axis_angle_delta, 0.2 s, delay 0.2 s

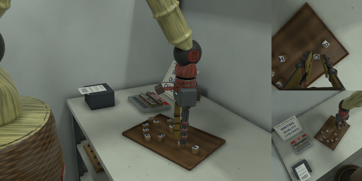R 578 89 55, 0 0 -100, -2 -100 0, 28. Base. Camera 330 -682 531, 11 92 -37, 99 -13 0

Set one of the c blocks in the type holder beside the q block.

position: 0.0 0.0 -1.5; gripper: 0.9
base: 0.0 0.0 0.0
